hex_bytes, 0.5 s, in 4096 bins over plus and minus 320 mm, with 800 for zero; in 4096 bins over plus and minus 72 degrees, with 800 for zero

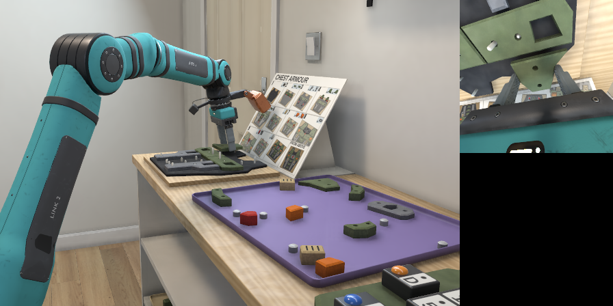R -6 284 1469, 18 98 5, -34 1 94, 66. Base. Camera 333, 0 21 98, 100 0 0

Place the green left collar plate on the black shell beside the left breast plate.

8108048408008008007DA800800800
